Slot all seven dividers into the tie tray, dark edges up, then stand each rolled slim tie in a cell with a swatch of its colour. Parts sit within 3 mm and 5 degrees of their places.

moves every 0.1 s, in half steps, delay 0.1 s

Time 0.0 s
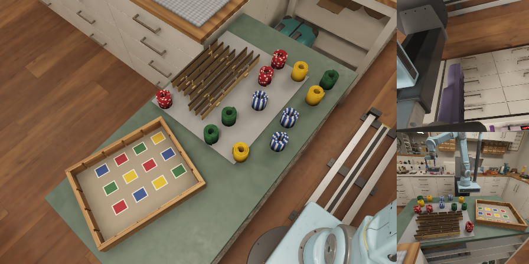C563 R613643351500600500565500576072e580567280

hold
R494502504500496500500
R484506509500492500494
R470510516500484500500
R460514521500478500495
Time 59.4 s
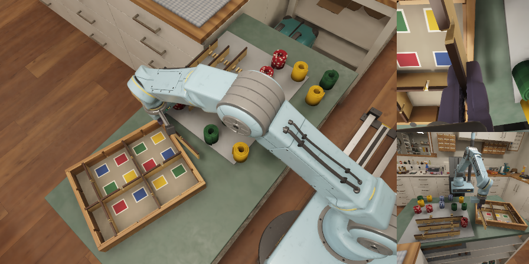C563 R455699359501600500567499574004e515611319

R474500477500464500500
R474500477500464500500
R474502477500466500500
R473500475500464500500
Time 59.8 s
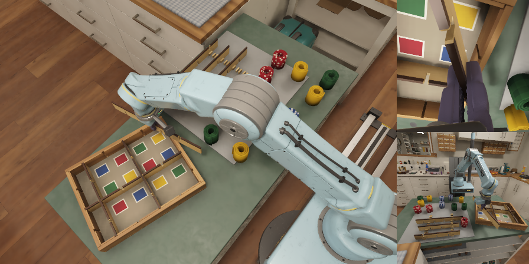C563 R449700354501600500545499589004e513613319

R473500475500464500500
R473500477500464500500
R474500477498464499500
R473500477498464499500
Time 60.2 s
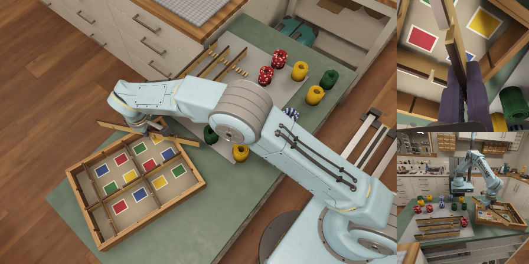C563 R443700349501600500518500598004e510616318

R474500477500466500500
R475500475500464500500
R474498477500464500500
R473500477500464500500
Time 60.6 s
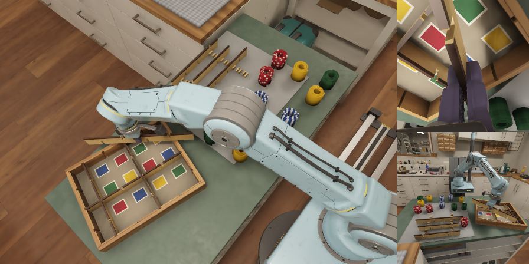C563 R437699344501600500490500600004e508619317

R473502475500466500500
R474500477500466500500
R474500477500464500500
R475500475500464500500
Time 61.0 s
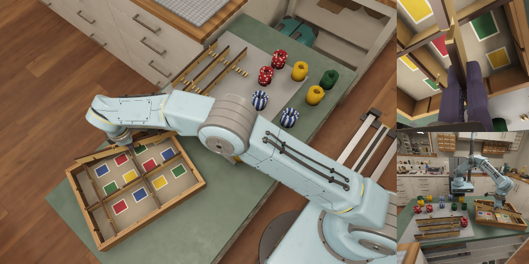C563 R431700339501600501463500593004e505623315

R475502475500466500500
R476514478500476500500
R479530481500486500500
R485532483
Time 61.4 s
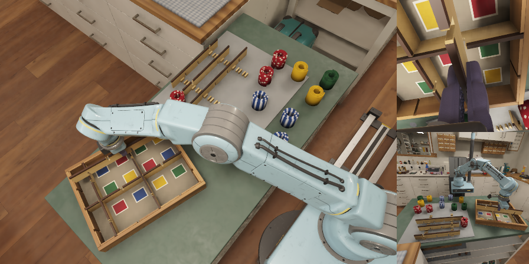C563 R426703334501600501446500584004e501629313

R488528487
R494516493
hold
hold
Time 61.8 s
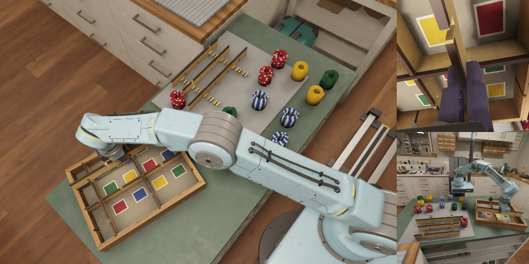C563 R425707332501600501446500584004e499632312

hold
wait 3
R501500503
hold
hold
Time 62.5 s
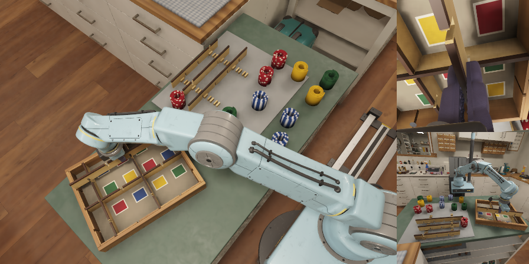C563 R425707332501600501446500584004e500632312

hold
R499504497
R499508497501500498500
R499508497
R500506500
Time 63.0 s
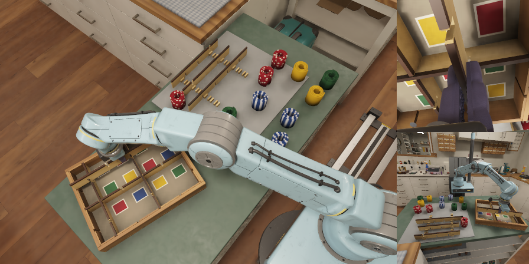C563 R425708332502600501446500584004e499633312

R500506500
R498506499
hold
R499502497
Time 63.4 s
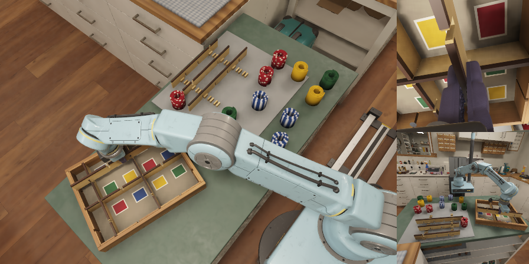C563 R424709332502600501446500584004e499633312

hold
R500504500499500502500
R500506500
R500506500499500502500
